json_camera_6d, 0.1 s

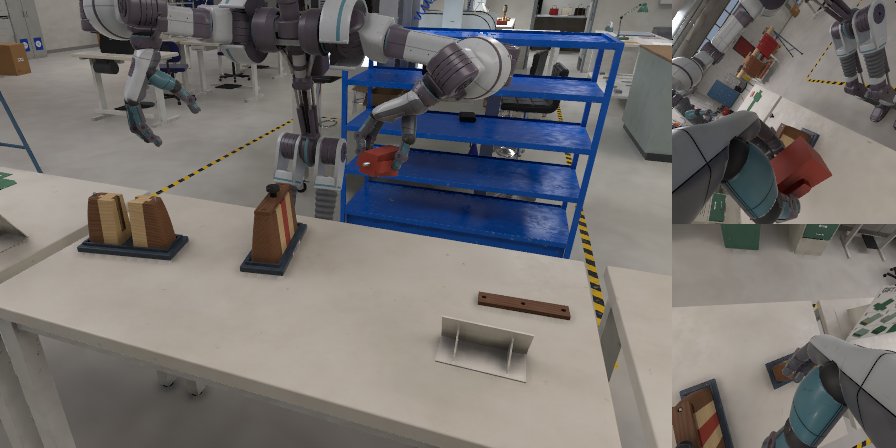R -379 -236 1121, 49 64 59, -74 66 -11, 94, tips 21 1 153, 29 115 155, 6 115 155. L 109 -154 1134, -23 94 24, 82 32 -48, 53, tips 21 -20 153, 30 -93 154, 6 -94 154. Base. Camera 627, 1 -90 -44
{"right": {"position": [-0.379, -0.236, 1.121], "rotation": [0.467, 0.384, -0.796, -0.739, 0.664, -0.113], "gripper": 0.094, "thumb": [0.021, 0.001, 0.153], "index": [0.029, 0.115, 0.155], "middle": [0.006, 0.115, 0.155]}, "left": {"position": [0.109, -0.154, 1.134], "rotation": [0.525, -0.081, 0.847, 0.818, 0.323, -0.476], "gripper": 0.053, "thumb": [0.021, -0.020, 0.153], "index": [0.030, -0.093, 0.154], "middle": [0.006, -0.094, 0.154]}, "base": [0.000, 0.000, 0.000]}

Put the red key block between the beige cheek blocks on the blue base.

{"right": {"position": [-0.373, -0.243, 1.117], "rotation": [0.428, 0.406, -0.807, -0.745, 0.664, -0.061], "gripper": 0.094, "thumb": [0.021, 0.001, 0.153], "index": [0.029, 0.115, 0.155], "middle": [0.006, 0.115, 0.155]}, "left": {"position": [0.044, -0.172, 1.140], "rotation": [0.553, 0.053, 0.832, 0.763, 0.370, -0.530], "gripper": 0.038, "thumb": [0.025, -0.059, 0.143], "index": [0.030, -0.068, 0.148], "middle": [0.006, -0.081, 0.151]}, "base": [0.000, 0.000, 0.000]}
